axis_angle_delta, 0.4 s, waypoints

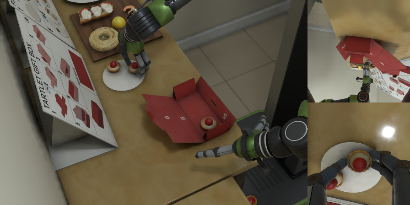R 426 -261 27, 0 0 -100, -36 93 0, 39, tips 0 -29 145, 12 27 147, -12 28 147. L 327 163 90, -2 -72 -70, 100 1 -4, 126, tips 0 103 127, 12 -102 129, -12 -101 129. Base. Camera 723 640 1014, -23 -58 -78, -90 44 -7

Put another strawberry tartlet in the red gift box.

right position: -0.1 0.0 3.4; gripper: 2.5; thumb: 0.0 0.5 -0.1; index: 0.0 -0.4 -0.1; middle: 0.0 -0.4 -0.1
left thumb: 0.0 0.0 0.0; index: 0.0 0.0 0.0; middle: 0.0 -0.1 -0.1
base: 0.0 0.0 0.0
